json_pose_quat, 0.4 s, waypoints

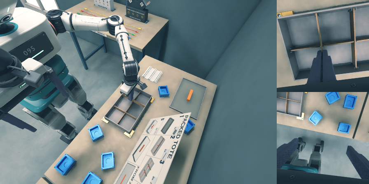R 413 -154 1224, 0 0 -100, 0 -100 0, 128. L 537 168 932, 0 0 -100, -6 -100 0, 2. Base. Camera 746 -200 1629, -22 51 -83, 89 46 4
{"right": {"position": [0.413, -0.154, 1.224], "rotation": [0.000, -1.000, 0.000, 0.000], "gripper": 0.128}, "left": {"position": [0.537, 0.168, 0.932], "rotation": [0.000, -1.000, 0.029, -0.001], "gripper": 0.002}, "base": [0.000, 0.000, 0.000]}

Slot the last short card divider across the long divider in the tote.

{"left": {"position": [0.538, 0.166, 0.916], "rotation": [0.000, -1.000, 0.026, -0.001], "gripper": 0.000}}
